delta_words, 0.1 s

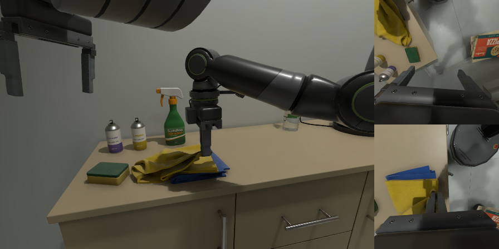R 39 200 429, 0 100 0, 17 0 -98, 4. L -226 20 324, -15 99 -4, -37 -9 -92, 110. Camera 286, -1 29 96, 100 4 0

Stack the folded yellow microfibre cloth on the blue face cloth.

R right 9 down 15 near 1 cw 4 open 2 L right 0
